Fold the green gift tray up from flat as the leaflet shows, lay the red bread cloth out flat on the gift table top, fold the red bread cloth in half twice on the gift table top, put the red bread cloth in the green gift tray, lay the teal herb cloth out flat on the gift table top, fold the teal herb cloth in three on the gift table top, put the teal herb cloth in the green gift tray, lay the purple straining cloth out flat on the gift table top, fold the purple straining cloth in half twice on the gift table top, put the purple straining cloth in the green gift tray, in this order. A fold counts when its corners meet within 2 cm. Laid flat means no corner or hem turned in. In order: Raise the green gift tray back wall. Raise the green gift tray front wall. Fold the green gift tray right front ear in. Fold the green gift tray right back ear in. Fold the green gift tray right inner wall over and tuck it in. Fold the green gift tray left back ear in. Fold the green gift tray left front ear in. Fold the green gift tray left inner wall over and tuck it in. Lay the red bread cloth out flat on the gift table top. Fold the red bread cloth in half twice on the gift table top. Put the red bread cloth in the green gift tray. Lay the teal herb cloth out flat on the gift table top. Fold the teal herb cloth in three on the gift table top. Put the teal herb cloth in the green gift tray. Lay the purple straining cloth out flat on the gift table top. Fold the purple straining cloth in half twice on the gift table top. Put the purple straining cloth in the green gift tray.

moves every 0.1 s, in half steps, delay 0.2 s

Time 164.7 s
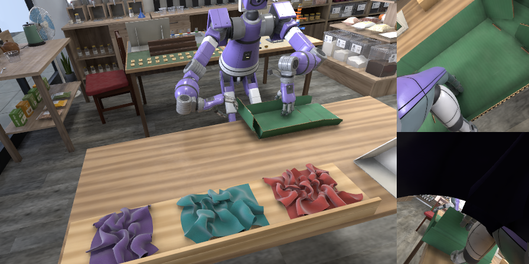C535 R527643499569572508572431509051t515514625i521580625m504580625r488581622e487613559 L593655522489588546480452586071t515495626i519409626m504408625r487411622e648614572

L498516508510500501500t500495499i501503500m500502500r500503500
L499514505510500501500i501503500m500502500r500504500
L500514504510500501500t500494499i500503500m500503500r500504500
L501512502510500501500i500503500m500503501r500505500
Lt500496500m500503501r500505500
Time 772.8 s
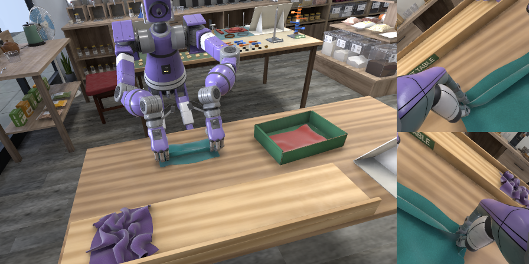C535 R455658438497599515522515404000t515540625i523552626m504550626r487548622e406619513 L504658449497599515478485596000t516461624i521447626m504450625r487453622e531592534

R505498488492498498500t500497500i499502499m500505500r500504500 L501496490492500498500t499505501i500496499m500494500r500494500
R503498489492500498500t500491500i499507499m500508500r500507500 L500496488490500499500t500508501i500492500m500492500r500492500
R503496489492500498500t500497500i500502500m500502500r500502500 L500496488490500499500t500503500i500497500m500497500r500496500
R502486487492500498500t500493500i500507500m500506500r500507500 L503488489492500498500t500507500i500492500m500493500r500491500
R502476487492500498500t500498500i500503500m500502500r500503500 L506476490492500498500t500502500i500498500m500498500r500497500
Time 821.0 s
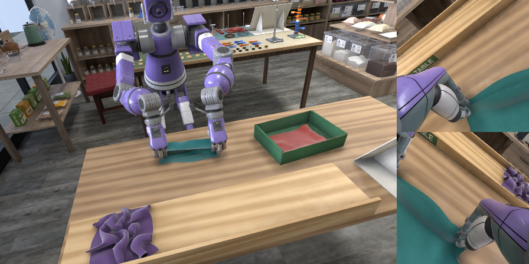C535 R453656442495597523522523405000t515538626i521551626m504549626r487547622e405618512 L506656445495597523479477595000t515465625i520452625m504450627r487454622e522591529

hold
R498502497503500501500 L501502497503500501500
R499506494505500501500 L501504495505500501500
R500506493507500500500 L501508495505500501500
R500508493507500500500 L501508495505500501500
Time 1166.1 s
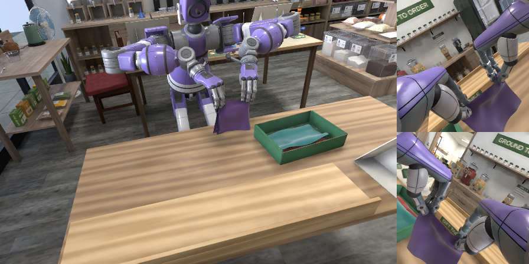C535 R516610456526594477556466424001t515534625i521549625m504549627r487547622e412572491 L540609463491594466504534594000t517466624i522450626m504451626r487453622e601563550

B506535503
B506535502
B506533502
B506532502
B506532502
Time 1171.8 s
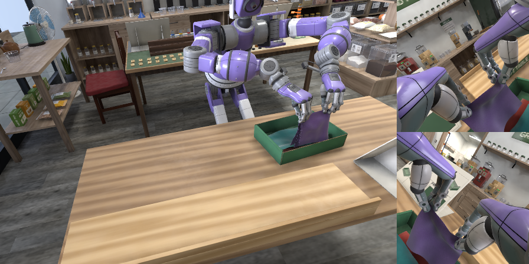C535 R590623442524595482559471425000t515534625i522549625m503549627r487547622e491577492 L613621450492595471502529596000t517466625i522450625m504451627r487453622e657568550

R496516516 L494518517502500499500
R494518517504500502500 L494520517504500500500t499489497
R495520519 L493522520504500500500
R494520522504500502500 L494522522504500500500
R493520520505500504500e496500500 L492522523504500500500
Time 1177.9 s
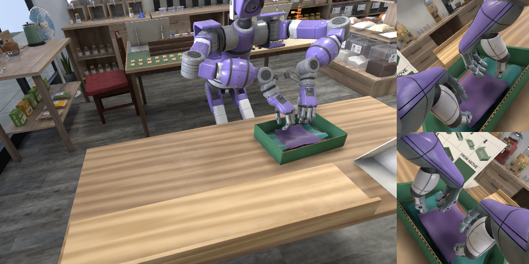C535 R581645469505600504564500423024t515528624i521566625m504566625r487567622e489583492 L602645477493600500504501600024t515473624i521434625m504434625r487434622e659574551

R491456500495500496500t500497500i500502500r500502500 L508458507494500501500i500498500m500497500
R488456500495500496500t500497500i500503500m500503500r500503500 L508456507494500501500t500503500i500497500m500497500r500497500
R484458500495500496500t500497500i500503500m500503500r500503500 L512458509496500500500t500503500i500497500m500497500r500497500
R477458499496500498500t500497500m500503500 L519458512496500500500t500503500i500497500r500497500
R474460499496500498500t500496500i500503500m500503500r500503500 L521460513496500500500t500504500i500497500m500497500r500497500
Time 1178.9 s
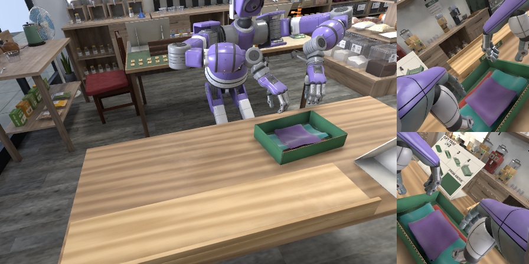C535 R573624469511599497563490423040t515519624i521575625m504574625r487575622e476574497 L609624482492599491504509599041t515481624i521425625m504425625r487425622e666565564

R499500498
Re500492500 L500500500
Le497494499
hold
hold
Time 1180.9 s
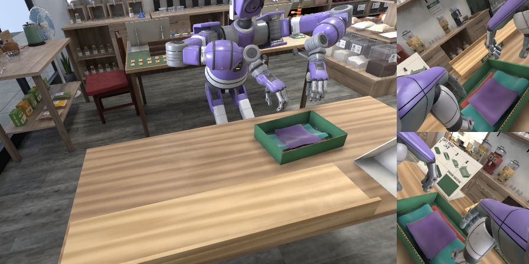C535 R571621469512599496562490423044t515517624i521577625m504576625r487577622e474572498 L611622483493599491503510599044t515483624i521424625m504423625r487424622e667564567

R434490494494510501500t500498500i500502500m500502500r500502500 L506534474525480488500t500496500r500505500
R437488495494510501500t500493500i500506500m500506500r500506500 L508534474523478487500t500497500i500504500m500505500
R437490495494510501500t500498500i500501500m500501500r500501500e453498534 L510534473523478487500t500498500i500501500m501500500r500504500
R436490493494512501500t500493500i500507500m500507500r500507500e454498536 L507534473525480488500t500492499i500504500m500501500r500503500
R439492494494510501500t500491500i500510500m500510500r500510500e458502535 L507534473524480489500t500498500m500504500r500504500
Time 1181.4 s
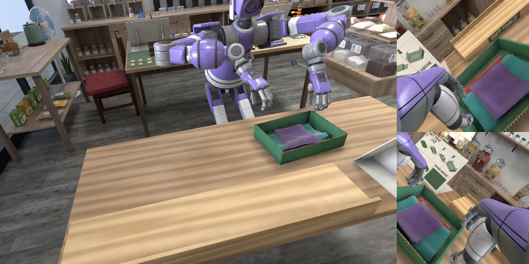C535 R553618467511599489555485418060t515510624i521584625m504584625r487585622e461573505 L614631477503599513483488598032t515476624i521429625m504429625r487430622e658562552

R463496496498506501500t500491500 L508534474523480487500t500497500i500504500r500504500
R487498498 L508534474523480487500t500499500i500504500m500505500
L507540480514488492500t500499500i499500500m500500499r500501500
L503546485t500494499i500503500m500501500
L501544490t500501500i500499500m500499500
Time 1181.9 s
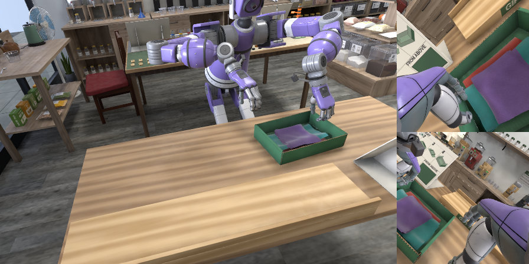C535 R543617466509599485550483415080t515499624i521594625m504594625r487595622e453573512 L616640471509593535464470588023t516472624i521434625m504434625r487435622e644565538

L502544492t500496499i500503499m500502500e491518492
L501538495t499502501i500501500m500501500e493518492
L501528497t500498500e497516495
L498524501t500493498i500504499m500502499e498516497
L497518499t500501500i500500501m500501500e496508498
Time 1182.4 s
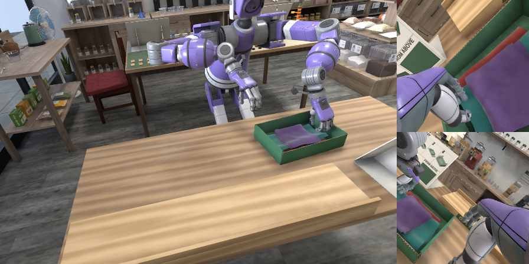C535 R543617465509599486550483415081t515499624i521594625m504595625r487595622e453573512 L616650468509593536464470588019t515469623i521436625m504434625r487435622e640572534

L500516500t500498500i500501500
Lt501494499i500503499m500501500
Lt500503501i500499500m500500501
hold
hold
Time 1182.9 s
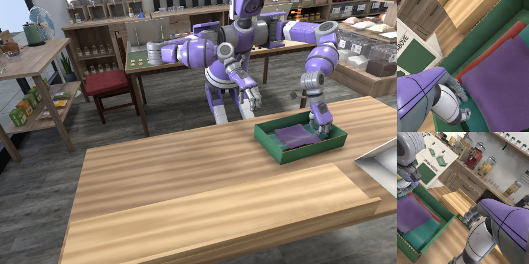C535 R543617465509599486550483415081t515499624i521594625m504595625r487595622e453573512 L616655468509593536464470588014t515466623i521438625m504435625r487435622e639574533

L497502499
L495504499
L495504499
L494502497
L494502497
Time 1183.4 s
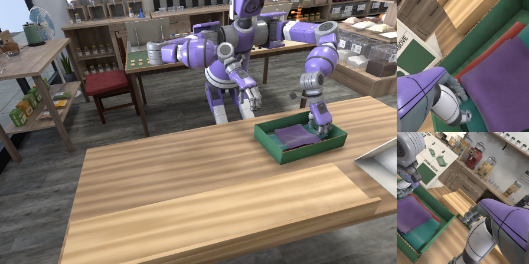C535 R543617466509599486550483415081t515499624i521594625m504595625r487595622e453573512 L616655468509593536464470588020t515470624i521436625m504435626r487435622e639574533

L493502500
L493500500
L492500498
L494500497
L495500499
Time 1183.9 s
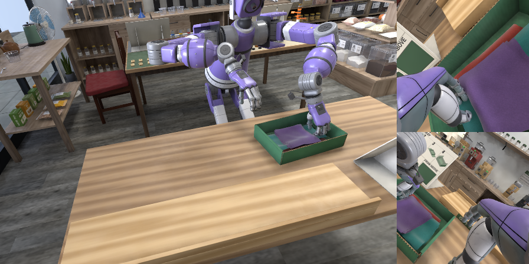C535 R543617466509599486550483415081t515499624i521594625m504595625r487595622e453573512 L614655468509593536464470588020t515470624i521436625m504435626r487435622e638575532

hold
hold
L504498502
L508494502
L509480504
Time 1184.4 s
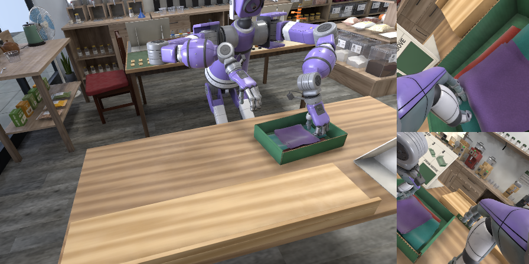C535 R543617466509599486550483415081t515499624i521594625m504595625r487595622e453573512 L613655467509593536464470588020t515470624i521436625m504435626r487435622e637575532

L506466506
L504458507
L504456507498500501500t500503500i500497500m500498499r500497500
L503458517492500502500m500497499e524464521
L498458529485502502500m500498500
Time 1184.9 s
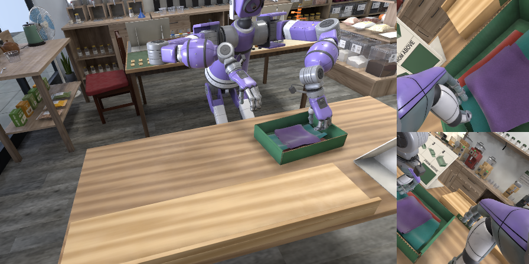C535 R543617466509599486550483415081t515499624i521594625m504595625r487595622e453573512 L615648469509593535464470588020t515471624i521436625m504435626r487435622e640571534

L495458535480504502500t500505500i500495500m500495500r500495500
L496460537480504502500t500503500i500497500m500497500r500497500
L497458534480502505500t500507500i500493500m500493500r500494500
L496460532481502504500
L496474521
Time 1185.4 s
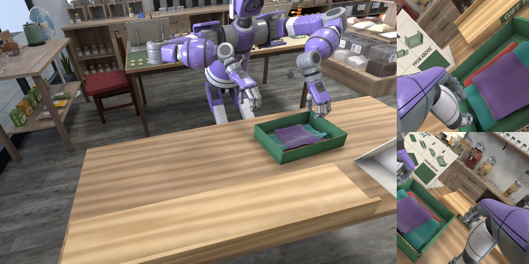C535 R543617466509599486550483415081t515499624i521594625m504595625r487595622e453573512 L614637476508598520466484593031t515476624i521430625m504430625r487429622e649562543

L498492508498500501500i500499500m500499500
hold
hold
hold
hold
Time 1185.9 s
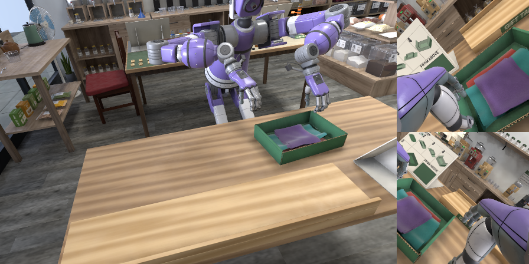C535 R543617465509599486550483415081t515499624i521594625m504595625r487595622e453573512 L613633479507599513467490594040t515481624i521426625m504425625r487425622e653560548

hold
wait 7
R528512496504502502500t500503500i500499500r500496500 L510492506494508501500t500503500i500497500m500497500r500497500
R555524492508504507500t500506501i500496501m500498500r500494500 L520484511490516503500
R571528492511506507500t500503500i500497500r500499500 L527480515489518504500t500505500i500495500m500495500r500494500
R571530492512506505500t500507500i500492500m500492500r500497500 L527480515487516505500t500502500i500498500m500498500r500497500e536496551
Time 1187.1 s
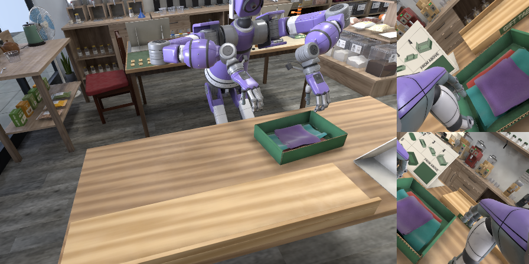C535 R545618465509599487549484414080t515499624i521594625m504595625r487594622e455573510 L614632480507599512469491595041t515481624i521425625m504425625r487425622e655560549

R566530490512506505500t500510500i500489500m500488500r500492500 L522480515487516505500t500506500i500494500m500494500r500494500
R563530489510506506500t500511500i500488500m500488500r500489499 L521480513489518504500t500502500i500498500m500498500r500498500
R568530491511506507500t500506500i500494500r500493500e581500465 L524480514488518502500t500507500i500493500m500493500r500494500
R568528491510506506500t500504500m500499500r500494500e583500471 L524480514488516502500t500502500i500498500m500499500r500498500
R570530490510506506500t500499500i500498500m500498500r500498500e583506476 L525480516489516504500t500507500i500494500m500494500r500493500
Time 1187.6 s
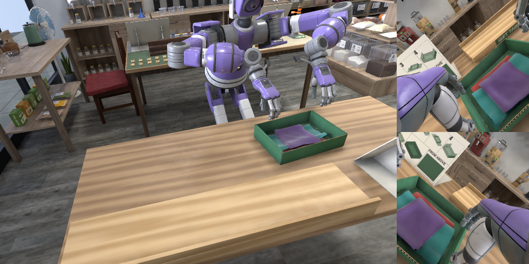C535 R565627463502600498545498411053t515513625i521580626m504581625r487582622e476573497 L621626483504600498487502599054t515488624i521418625m504418625r487418622e664560563

R566532490510504506500t500504500i500495500m500493500r500493500e580510482 L521480513489516504500i500495500m500495500
R555538487509502508500t500510500m500489500 L514488508
R542540485508502509500t500512500i500495500m500490500r500495500 L505496501498504501500t501502500
R534546483508500509500t500504500i500495500m500495500r500494500
R534544483508500509500t500504500i500494500m500496500r500495500
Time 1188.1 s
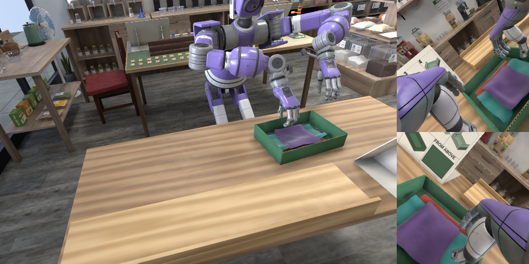C535 R581636460495599509541510409039t515520625i521575626m504572625r487574622e497574491 L626622486501599489498511599069t514495624i521411625m504411625r487411622e670562575

R535544485508500509500t500504500i500494500r500495500
R533542486508500509500t500502500i500499500m500499500r500496500
R520536491t500508498i500496499m500497499
R507524496t500501500i500498500m500499500
R498518501 L498500501
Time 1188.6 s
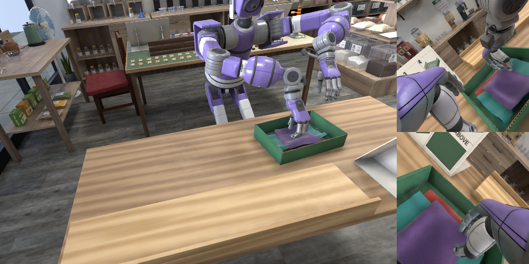C535 R590648456486598517539521410027t515526625i521568626m504567625r487567622e514581491 L626622486501599489499511599069t515495624i521411625m504411625r487410622e670562575

R498518501
R500518500e504502500
R500516500
R497510499
R493504500
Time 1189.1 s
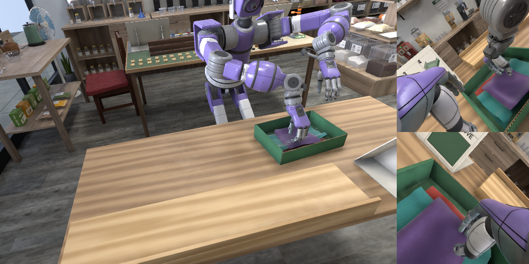C535 R590653456486598516539521410024t515527625i521566626m504566625r487566622e516584491 L626622486500599489499511599069t515495624i521411625m504411625r487410622e670563575

R491500500
R491500500
R493500500
R493500500
R491500500
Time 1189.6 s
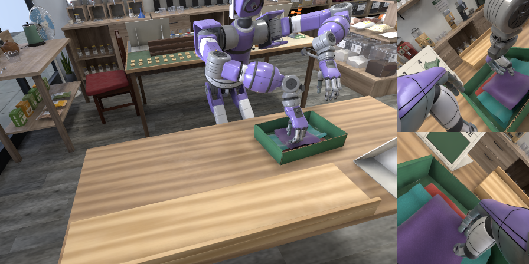C535 R588654456486598516539521410024t515527625i521566626m504566625r487566622e514584491 L626622486500599489499511599069t515495624i521411625m504411625r487410622e670563575

R491500500
hold
hold
R500492500
R500486500
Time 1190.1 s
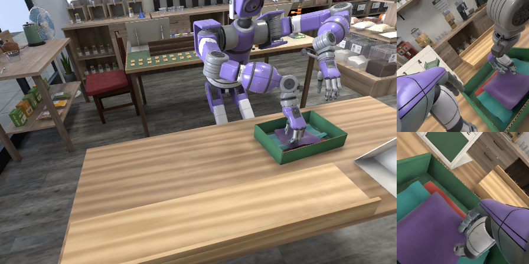C535 R586654456486598516539521410024t515527625i521566626m504566625r487566622e512584491 L626622486500599489499511599069t515495624i521411625m504411625r487410622e670563575

R500482500
R499482503t500498500i500502500m500502500r500503500
R486470508495500496500t500497500i500503500m500504500r500504500
R472458516491500492500t500498500i500502500m500502500r500502500
R466452517489500488500t500495500i500505500m500505500r500505500
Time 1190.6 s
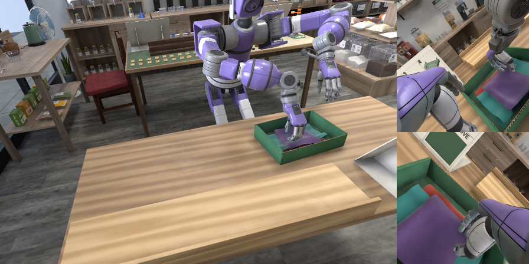C535 R586649457486598516539520410026t515526625i521567626m504567625r487568622e511582491 L626622486500599489499511599069t515495624i521411625m504411625r487410622e670563575

R466452517489500488500t500498500i500502500m500501500r500501500e437474503
R468452516490500490500t500493500i500507500m500506500r500506500e441474506
R468454516490498490500t500499500i500501500m500501500r500501500e443478509
R463456519490494490500t500494500i500506500m500506500r500506500
R459462521491488492500t500499500i500501500m500501500r500501500
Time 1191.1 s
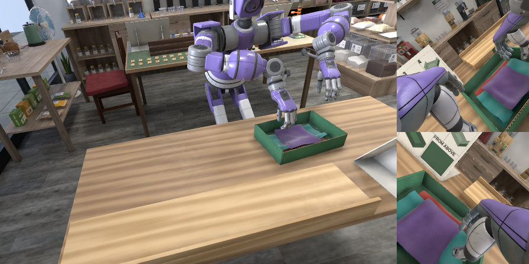C535 R578637461496600505541506409038t515520625i521573626m504573625r487574622e496576491 L626622486500599489499511599069t515495624i521411625m504411625r487410622e670563575

R457468522493486495500t500493500i500506500m500507500r500506500
R457466522490486494500t500499500i500501500m500501500r500501500
R458468524490486494500t500494500i500506500m500506500r500506500
R461470520491488496500t500494500i500506500m500506500r500506500
R476480511495492499500
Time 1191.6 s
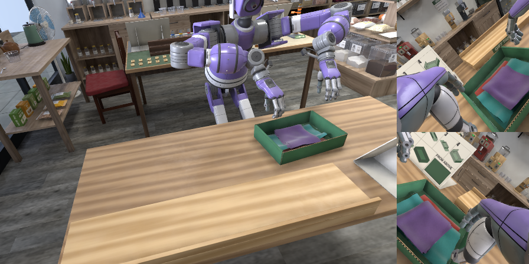C535 R568627466503600496550495413048t515516625i521578626m504578625r487578622e478573496 L626622486500599489499511599069t515495624i521411625m504411625r487410622e670562575

R493492504
hold
hold
hold
hold
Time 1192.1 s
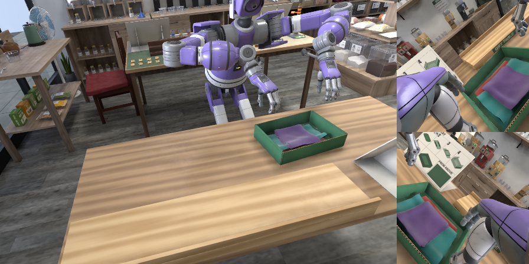C535 R563623468505599491555490417059t515510625i521584626m504584625r487584622e471572499 L626622486500599489499511599069t515495624i521411625m504411625r487410622e670562575

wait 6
R526518485506506503500t500503500i500498500m500497500r500497500
R553534472512512509500i500499500m500499500r500495500e580498466
R566542467516514512500t501509499i500496499m500498499r500495500e598500465
R564540466514514513500t500504500i500496500m500496500e597506472
R560538468513514511500t500504500i500491500m500490500r500495500e592510480
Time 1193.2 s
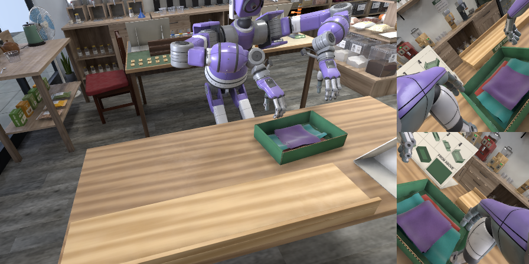C535 R570628465501600498550498414055t515512625i521583626m504583625r487581622e479572496 L626622486501599490499510599069t515495624i521411625m504411625r487410622e670563575

R558542472513514511500t500503500m500488500r500494500
R544538480509508508500t500504500m500495500
R530540488507504508500t500504500i500495500m500495500r500494500
R518538492506502506500t500504500i500495500m500497500r500494500
R518538492506500506500t500504500i500495500m500495500r500494500
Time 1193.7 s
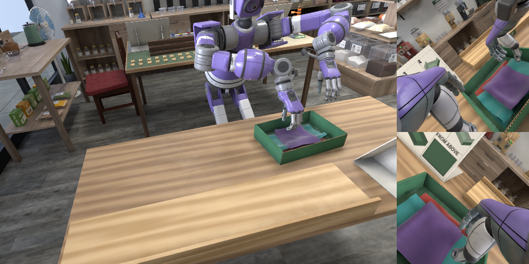C535 R583638458492599510541512410039t515519624i521573625m504572625r487574622e503575491 L626622486501599489499511599069t515495624i521411625m504411625r487410622e670563575

R518538492506500506500t500505500i500496500
R517538493506500506500t500505500
R511530496t500504499i500497499
R503520498t500509498i500494499m500497499
R500518500t500501500i499500500m500499500
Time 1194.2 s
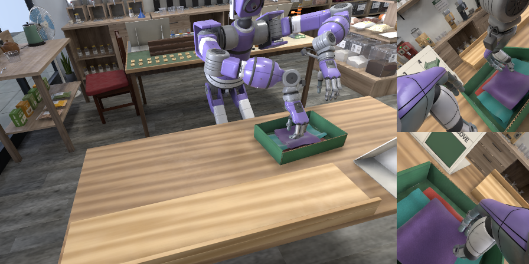C535 R588649456485598517539521410026t515526625i521567625m504567625r487567622e513581491 L626622486501599489499511599069t515495624i521411625m504411625r487410622e670563575

R498518501e503502501
R500518500i500503501
R502514499500500500500m500501500
R500512500
hold
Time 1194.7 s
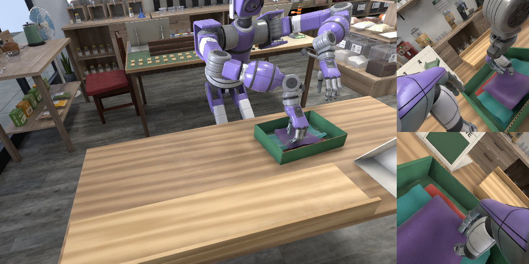C535 R588654456485598516539521410023t515528624i521566626m504566625r487567622e514583491 L626622486500599489499511599069t515495624i521411625m504411625r487410622e670562575

hold
hold
R500502500497500506500
R503502501495500512500
R505502501495500515500
R503502501494500513500
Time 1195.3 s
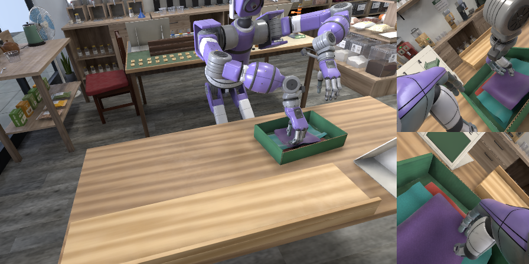C535 R588654456485598516539521410024t515528624i521566626m504566625r487567622e515584491 L626622486500599489499511599069t515495624i521411625m504411625r487410622e670562575

R497500499496500509500
R495500499498500504500
R493500500
R493500500
R493500500
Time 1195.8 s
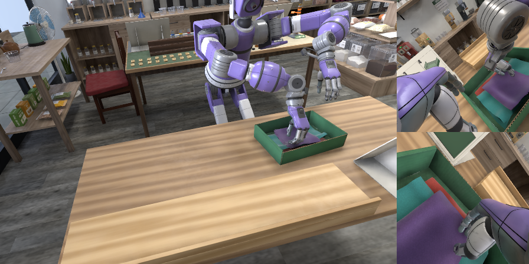C535 R588655456475596512537521409024t515528624i521566626m504566625r487567622e520583492 L626622486500599489499511599069t515495624i521411625m504411625r487410622e670562575

R493500500
R491500500
R490500499
R492500498
R493500500
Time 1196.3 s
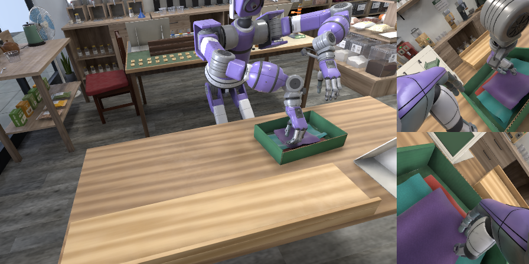C535 R586655456475596511537520409024t515528624i521566626m504566625r487567622e518583491 L626622486500599489499511599069t515495624i521411625m504411625r487410622e670562575

hold
hold
hold
R500494500
R500488500
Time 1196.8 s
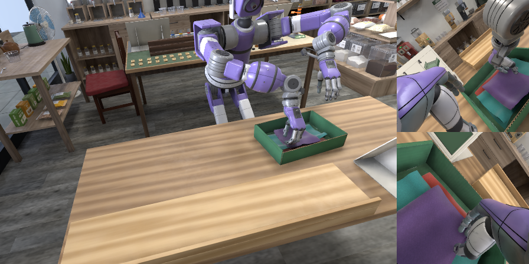C535 R584655456475596511537520409024t515528624i521566626m504566625r487567622e516583491 L626622486500599489499511599069t515495624i521411625m504411625r487410622e670562575

R500486500
R500488500
R500488500
R498484501t500497500i500503500m500502500r500502500
R489470509498500492500t500496500i500504500m500503500r500503500e466478497
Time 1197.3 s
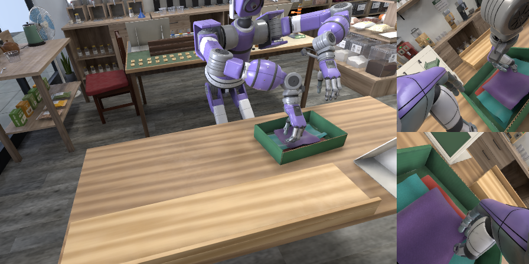C535 R584652456475596511537520409024t515528624i521566626m504566625r487567622e516582491 L626622486500599489499511599069t515495624i521411625m504411625r487410622e670562575

R478456515495498482500t500498500i500502500m500502500r500502500e437472495
R470452517494498478500t500495500i500505500m500505500r500505500e423476498
R469450518494498478500t500498500i500502500m500502500r500502500e421480503
R471450519494500478500t500493500i500507500m500507500r500507500e426482508
R469454518493498479500t500498500i500501500m500502500r500502500
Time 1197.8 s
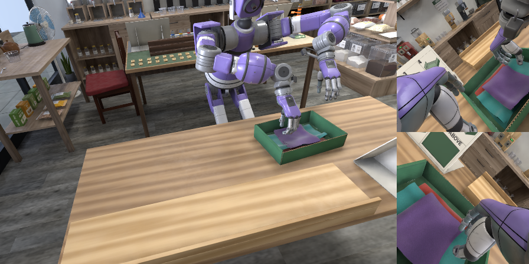C535 R580642459487599507540512409033t515523624i521571626m504571625r487571622e505577490 L626622486500599489499511599069t515495624i521411625m504411625r487410622e670563575

R465458520492492486500t500493500i500506500m500506500r500506500
R460464523491488492500t500498500i500501500m500501500r500501500
R460464523490486494500t500493500i500507500m500506500r500506500
R459466521490486494500t500499500i500501500m500501500r501502500
R459466521492486493500t500494500i500506500m500507500r501507500
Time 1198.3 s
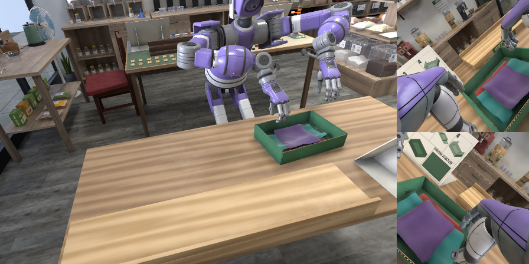C535 R571631464501600498546498411045t515517624i521576626m504576625r487577622e485573494 L626622486500599489499511599069t515495624i521411625m504411625r487410622e670562575

R459468521493488495500t500495500i500505500
R476480514495492499500
R491494505
R500502500500500500500
hold
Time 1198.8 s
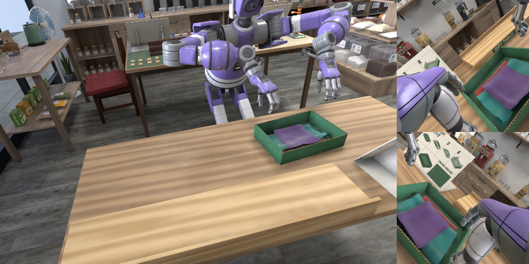C535 R562623468506599491555489417059t515510624i521584626m503584625r488584622e471572499 L626622486500599489499511599069t515495624i521411625m504411625r487410622e670562575

R500500500
hold
hold
hold
R499500498
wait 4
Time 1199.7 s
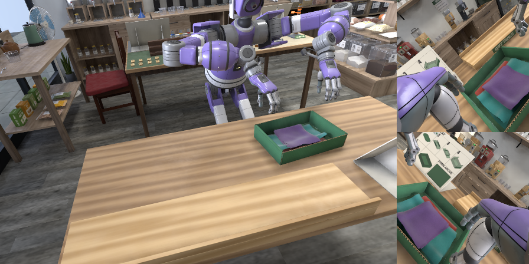C535 R562623468506599491554490417059t515510624i521584626m503584625r488584622e471572500 L626622486500599489499511599069t515495624i521411625m504411625r487410622e670562575

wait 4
R477490504500502500500t500495500i500505499m501505500r500505500 L507492517500498500500t500504500i500497500m500497500r500496500
R451480507500504500500t500497500i500502499m501503500r500503500e457490525 L514482533500494500500t500503500i500498500m500498500r500497500
R440474511500504500500t500493500i500507500m500507500r500507500 L517476541500492500500t500507500i500494500m500494500r500494500
R441476510500504500500t500498500i500502500m500502500r500502499 L517478541500492500500t500502500i500498500m500498500r500498500
R442476508500504500500t500493500i500507500m500507500r500507499 L517480538500492500500t500507500i500493500m500493500r500494500
R442476508501504502500t500497500i500502500m500503500r500503500 L518482540502492499500t500502500i500497500m500497500r500497500
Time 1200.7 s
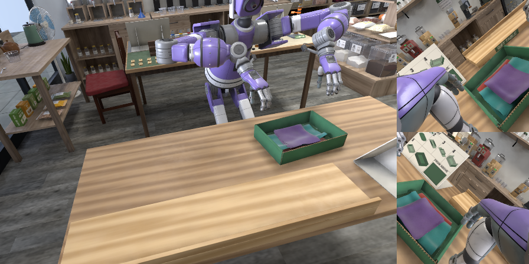C535 R553619470506599491552489416070t515505625i521589625m504589625r488590622e463570504 L629618493501599489495511599079t515500624i521406626m504407625r487406622e672562581

R443476509501504502500t500492500i500508500m500508500r500508500 L518480540502494499500t500507500i500494500m500492500r500492500
R441476510502506499500t500497500i500503500m500502500r500502500 L519480542501494502500t500503500i500498500m500497500r500497500e508520546
R441478510502506499500t500493500i500507500m500507500r500507500 L518478540501492502500t500507499i500493499m500492500r500493500e507522544
R445478508500504500500t500491498i500507499m500510500r500510500 L516482537502492499500r500495500e506520538
R466488505i500507499 L511488524t500504499
